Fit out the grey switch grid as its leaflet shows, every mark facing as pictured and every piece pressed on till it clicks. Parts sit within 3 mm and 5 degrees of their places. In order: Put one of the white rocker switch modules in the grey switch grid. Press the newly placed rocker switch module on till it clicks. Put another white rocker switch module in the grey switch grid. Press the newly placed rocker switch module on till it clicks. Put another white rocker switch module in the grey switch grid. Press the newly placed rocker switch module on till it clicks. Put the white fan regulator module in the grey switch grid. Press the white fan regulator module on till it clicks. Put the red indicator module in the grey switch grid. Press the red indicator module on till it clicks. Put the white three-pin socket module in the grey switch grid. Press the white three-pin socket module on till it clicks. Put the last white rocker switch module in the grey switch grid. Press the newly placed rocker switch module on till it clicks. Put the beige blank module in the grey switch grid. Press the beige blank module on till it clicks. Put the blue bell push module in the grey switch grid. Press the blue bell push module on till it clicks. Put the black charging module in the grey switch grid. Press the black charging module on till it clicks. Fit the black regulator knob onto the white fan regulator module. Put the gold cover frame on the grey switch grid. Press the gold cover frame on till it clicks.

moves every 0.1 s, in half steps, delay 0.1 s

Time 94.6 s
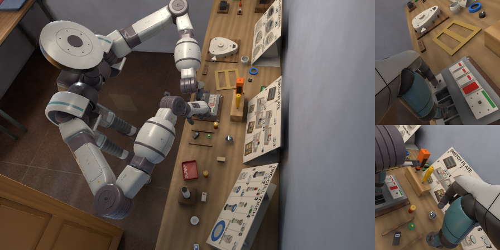C558 R479768422500600500592500538041t521515653i521600655m508554593e398726309 L477811486499599488481488403032t521479653i522407654m509446592e458715570

R499532400500472500500 L504452507497508503500t500505500i499490501
R495540386500464500500 L507424519500518500500t500506500i500494500
R494540382500458500500 L516410533504536499500t500504500i500498499e461448551
R495542384500456500500e422520465 L526412547506552499500e450450559
R498544381500454500500e434518475 L534422558507558496500e439462572
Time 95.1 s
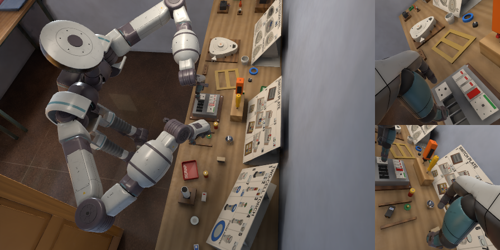C558 R478777394500600500576500564041t521515653i521600655m508554593e375733298 L480795491496599489462488408041t521484653i521399655m509446592e449705581

R502544378500454502500e449518483 L540430563507560494500e428476579
R501552376500454502500e465520490 L542438566507560494500e421490585
R501556376500454502500e480522494 L543440568507558494500e415502590
R500556381499456502500e494520499 L541440568506554492500e411512585
R500558389499458502500e505520503 L536446565504550491500e412520579
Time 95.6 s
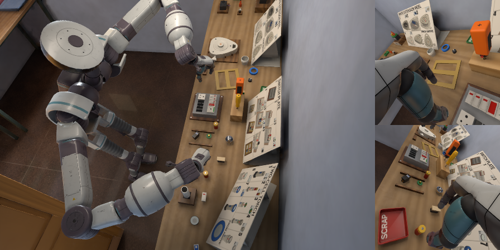C558 R478790361501600501543499590041t521515653i521600655m508554593e366738295 L491776509496600498419496441041t521484653i521399654m509446592e429703603

R499558400498464500500e507520504 L530454557502540493500
R496560415498470500500e512518505 L525466545501528496500
R496564441497480503500 L516482525500514498500
R501560469497490503500 L506494507500504498500
R501540487
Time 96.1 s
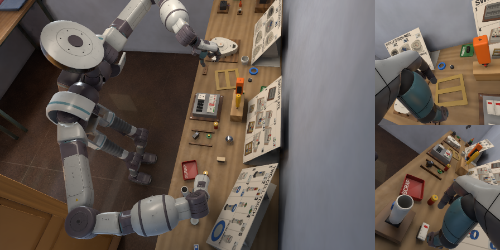C558 R477807339501600501518499598041t521515653i521600655m508554593e367743296 L497767520500600500406500465041t521484653i521399654m509446592e417706613

L500500500
hold
hold
hold
hold
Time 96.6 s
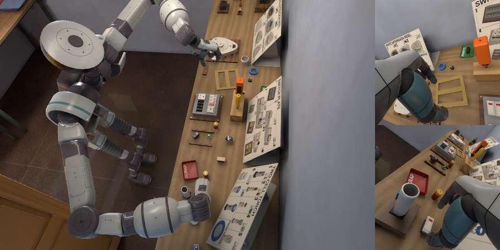C558 R477809339500600500518500598041t521515653i521600655m508554593e368743296 L497767520500600500406500465041t521484653i521399654m509446592e417706613

L501502498
hold
L502500500
hold
L500500500
hold
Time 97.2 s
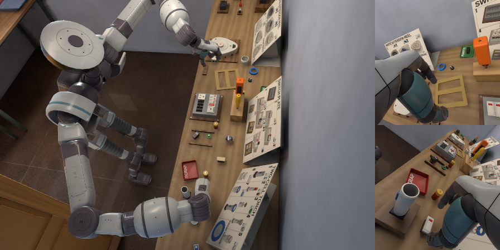C558 R477809339500600500518500598041t521515653i521600655m508554593e368743296 L497767520500600500406500465041t521484653i521399654m509446592e417706612

R502518500500498500500t500504500i500496500
R501548498
R501566498502498501500t501511499i501489499m500500497
R504560499t500501500i500499500m500500501e510516506
R502540501t500504500i500495500m500500499
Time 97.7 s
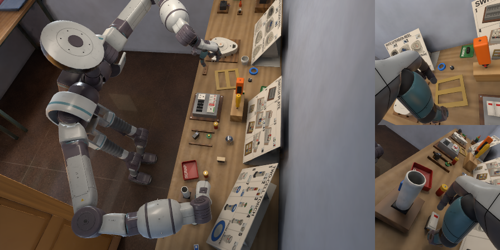C558 R478820339500600501516499599030t522523652i522592654m509554591e370748297 L497767520500600500407500465041t521484653i521399654m509446592e417706612

R500516500t500497501i500504501m500500502
Ri500502500
Rm500500501
Rt500504500i500495500
Rt500508500i501491500
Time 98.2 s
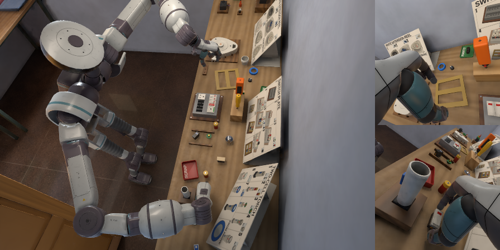C558 R478822339500600501516499599031t522522653i522593655m509554593e370748298 L497767520500600500406500465041t521484653i521399654m509446592e417706612

Rt500511500i501488500
Rt500502500i500498500
Rt500509498i501492498m500500497
Rt501517496i502483496m500499496
Rt502523494i503478494
Rt502522495m500500496
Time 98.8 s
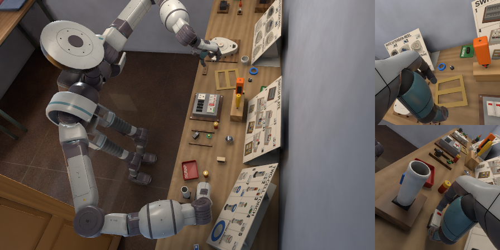C558 R478822339500600501516499599022t522528653i522588654m509554590e370748298 L497767520500600500406500465041t521484653i521399654m509446592e417706612

R500492500t502523494i504477494m500500496
R500478500t502522495m500500496
R501458498m500500496
R503440497i503477494m500500496
R504448499
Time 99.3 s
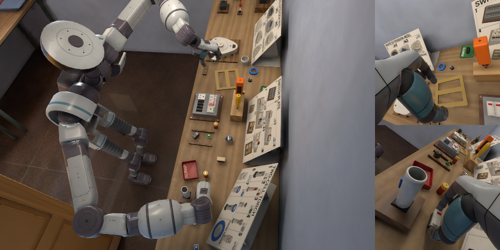C558 R478816338500600501516499599022t522528653i523587654m509554584e369746297 L497767520500600500406500465041t521484653i521399654m509446592e417706612

R500474500m500500496
hold
hold
Rm500502499
R500484510
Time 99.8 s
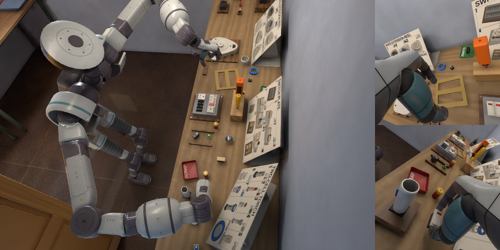C558 R478811338500600501516499599022t522528653i523587654m509554579e369745297 L497767520500600500406500465041t521484653i521399654m509446592e417706612

R500452525500502500500e497480497
R499438558500510500500e495474495
R498450597498522500500e497482497
R497472626500530500500e502490500
R501484635502536500500e504496501
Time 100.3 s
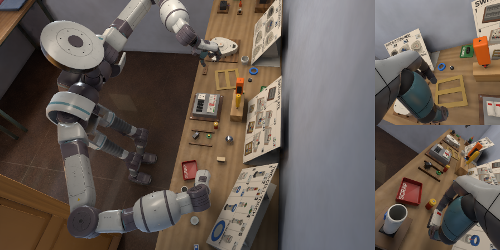C558 R478800354500600499527501596023t522528653i523587654m509556579e369740296 L497767520500600500407500465041t521484653i521399654m509446592e417706612

R503492633502542500500e511496504
R502498631502544500500e522496507
R502500627501544498500e531494511
R500502628501544498500e543498516
R499502626501544498500e553514524
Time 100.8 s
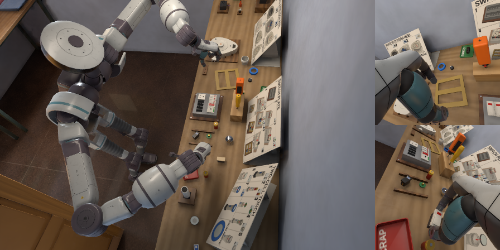C558 R479799388499600500561501579023t522528653i523587654m509556579e377739299 L497767520500600500407500465041t521484653i521399654m509446592e417706612

R499502624501544498500
R499502624501546498500
R496502629501548498500
R493502635501550498500e608528575
R494502637500550498500e618530589
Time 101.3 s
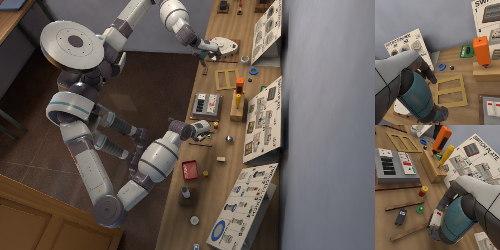C558 R478799421499600501588500547023t522528653i523587654m509556579e399746312 L497767520500600500407500465041t521484653i521399654m509446592e417706612

R496500637500548498500e625530610
R498500636500546498500e625530627
R499498634498546499500e620526642
R499498634498544499500e611522656
R499498632498540499500e596518660
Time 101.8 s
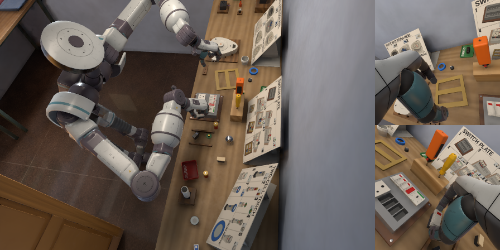C558 R478798457500600502600500505023t522528653i523587654m509556579e430752345 L497767520500600501407500465041t521484653i521399654m509446592e417706612

R497504624498534500500e578518654
R497510610498528500500e558518638
R495522583498518499500e535520605
R497526556498510499500e519518570
R498528527
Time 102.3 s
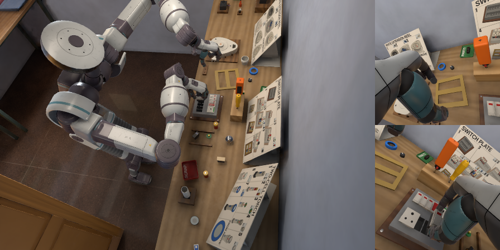C558 R477801485500600501598500481023t522528653i523587654m509556579e444757375 L497767520500600500407500465041t521484653i521399654m509446592e417706612

R500526508t503523494m500500499
R502518500
R500512498502500500500
hold
hold
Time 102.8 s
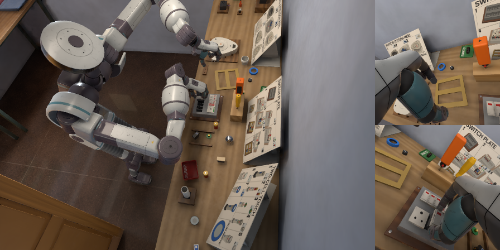C558 R477806487500600501598500479023t522528653i523587654m509556578e443760376 L497767520500600500406500465041t521484653i521399654m509446592e417706612

hold
hold
R504502499
R508506498
R506510499
R502512500
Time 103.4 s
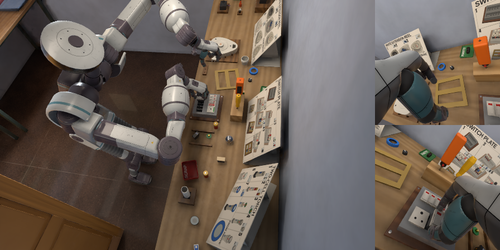C558 R478807487500600501598500479023t522528653i523587654m509556578e443761376 L497767520500600500406500465041t521484653i521399654m509446592e417706612

R500510498
R500508498
hold
hold
R500502500
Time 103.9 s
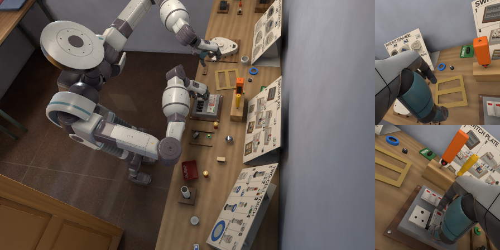C558 R478809486500600501598500479023t522528653i523587654m509556578e442762376 L497767520500600500406500465041t521484653i521399654m509446592e417706612

hold
hold
hold
R499502502
hold
R500506502
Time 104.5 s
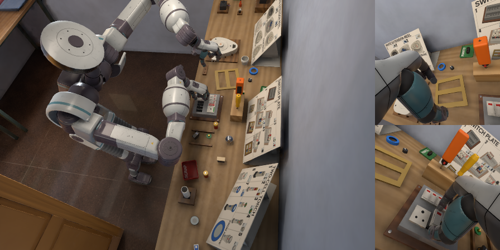C558 R478810487500600501598500480023t522528653i523587654m509556578e442762376 L497767520500600500406500465041t521484653i521399654m509446592e417706612

R502508500
R500514498
R498516499e500500498
Re500498498
R500504500
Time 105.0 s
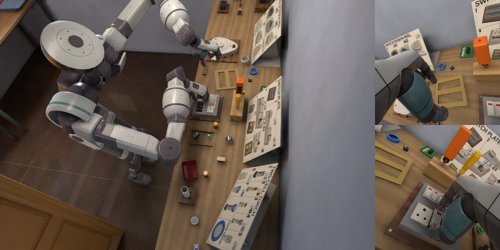C558 R478812486501600501598500480023t522528653i523587654m509556578e442763376 L497767520500600500406500465041t521484653i521399654m509446592e417706612

hold
hold
R500506500
R502508500t502517496i502483496
R502508500t501506499i501494499
Rt500499500i500501500
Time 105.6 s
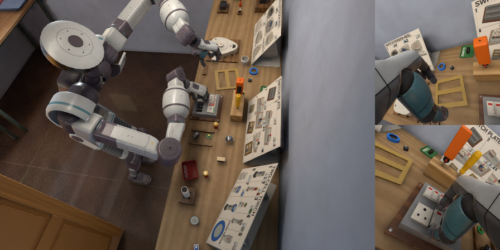C558 R478813486500600501598500480023t522528653i522588654m509556578e442763376 L497767520500600500406500465041t521484653i521399654m509446592e417706612

R500504500
Ri500501500
Rt500499500
Rt500497500i500502500
Rt500494500i499505500m500499504
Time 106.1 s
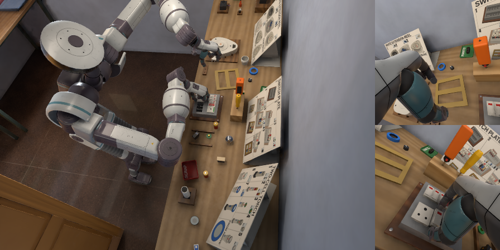C558 R478814486500600501598500480027t522525653i522590654m509556578e442763376 L497767520500600500406500465041t521484653i521399654m509446592e417706612

Ri499506500m500498508
Rt499497500i499503500m500498509
R500494500m500499509
R500472500m500501507
R497450503
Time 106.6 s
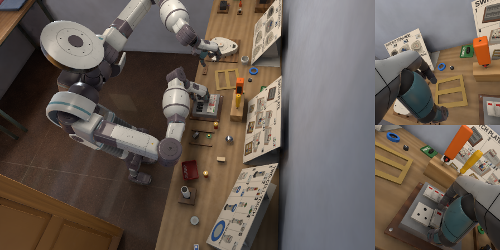C558 R478810486501600501598500479033t521521653i521595654m509554591e442763376 L497767520500600500406500465041t521484653i521399654m509446592e417706612

R483460506500498508500e508482506
R467486508500498516500m500500501e504492507
R461500509501500520500e505486505
R463504509503500520500e509474504
R478512503e505482497
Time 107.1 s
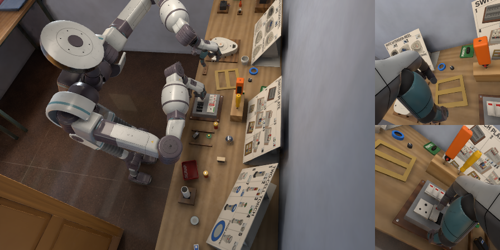C558 R470807488488599503597512480033t521521653i521595654m509554593e444758377 L497767520500600500406500465041t521484653i521399654m509446592e417706612

R494518499501500506500
R501522498
R499528496
R497532497499500502500
R500532498
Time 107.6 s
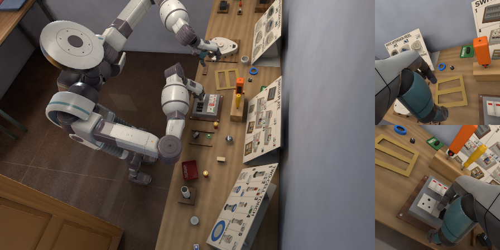C558 R469810488488599503597513480033t521521653i522594654m509554593e444759377 L497767520500600500407500465041t521484653i521399654m509446592e417706612

R498528499
Ri499502501
Ri499503501
hold
R498522499i499503501
R500506498i499503502
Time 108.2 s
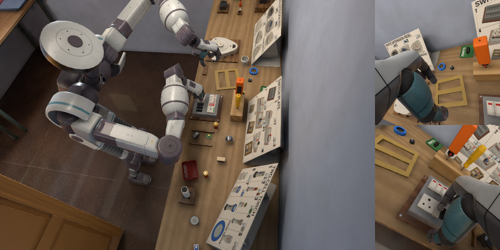C558 R469810488489599503597511480033t521521653i522593654m509554593e444759377 L497767520500600500406500465041t521484653i521399654m509446592e417706612

R501484494t500498501i499506502
R510460475t500495500i499510501e501472477
R521442450500500502500i500505499e499434451
R535454414500500498500i500501499e486422417
R541476389500500498500i501498499e469444394
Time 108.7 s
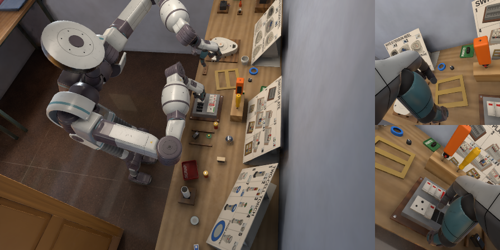C558 R473801478488599502597513480041t521516653i521601655m509554593e443748367 L497767520500600500406500465041t521484653i521399654m509446592e417706612

R543496377500500498500e452478386
R540500373499498496500e443490388
R540502373499498494500e438494394
R542502375499500494500e433508401
R545500376499500494500e431508410
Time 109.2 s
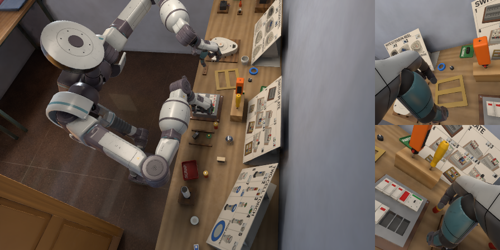C558 R484800445491600501598509481041t521516653i522600655m509554593e427745338 L497767520500600500406500465041t521484653i521399654m509446592e417707613

R546498376499498494500e428500414
R545496376498498492500e428490421
R543498377498500492500e429488428
R545502378501500494500e431490436
R545508380501500494500e435496444
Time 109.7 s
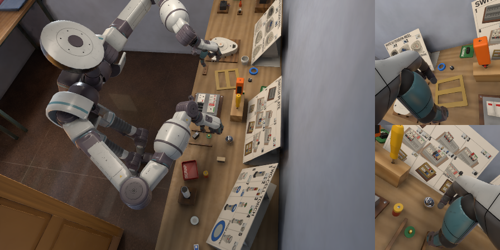C558 R496800412497600500598503482041t521516653i522600655m509554593e409743318 L497767520500600500406500465041t521484653i521399654m509446592e417706612

R540518390e442502454
R531528406499498496500e453506466
R520538438
R510548465
R505532486
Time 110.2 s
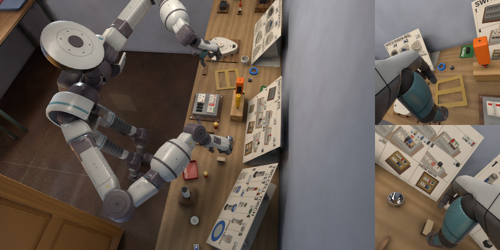C558 R503808391499600500599501483041t521516653i522600655m509554593e398745311 L497767520500600500406500465041t521484653i521399654m509446592e417707612

R503514495
hold
hold
R495528503500502498500t500502500i500498500
R493554506t500501500i500499500
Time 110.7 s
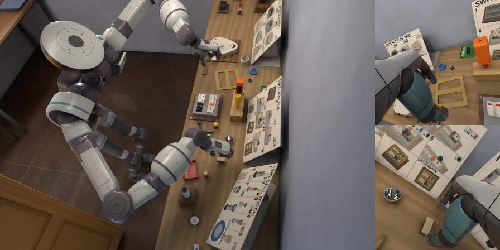C558 R504810390500600500599500483041t521516653i522600655m509554593e397747311 L497767520500600500406500465041t521484653i521399654m509446592e417706612

R495562503t500507500i500493500m500500499e499524504
R500546500t500501500i500499500m500500501e499514502
R500526500t500502500i500498500m500500501
R498510500m500500501
hold
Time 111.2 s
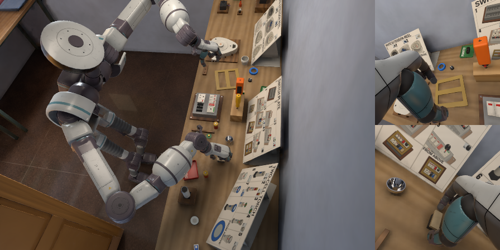C558 R503822391500600500598500482036t521519653i522596655m509554593e397751311 L497767520500600500406500465041t521484653i521399654m509446592e417706612

Ri500499500
Rt500504500i500495500
Rt500507500i500492500
Rt500510500i501490500
Rt500510500i500495500
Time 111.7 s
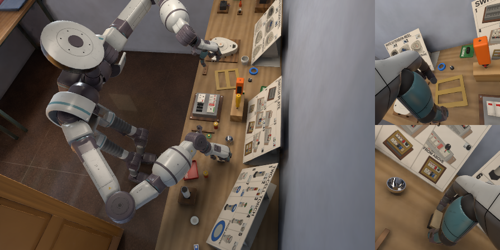C558 R503821391500600500598499482025t521526653i522589655m509554593e397751311 L497767520500600500406500465041t521484653i521399654m509446592e417706612

Rt500498500i500499500
Rt501505499i501491498m500500498
Rt502514497i503482496m500499496
R500498500t502523495i503477494
R500486502i503479495m500500496
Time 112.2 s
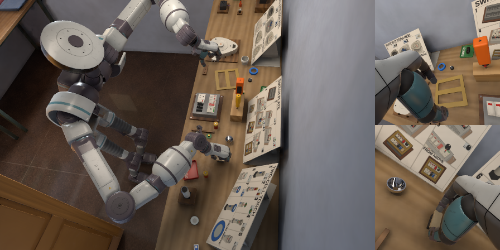C558 R503821391500600500598500482023t521526653i523586654m509554590e397751311 L497767520500600500406500465041t521484653i521399654m509446592e417706612

R500468502t502524494i503478494m500500496
R500450502m500500496
R498444500m500500496
R498460500m500500496
Re501484498
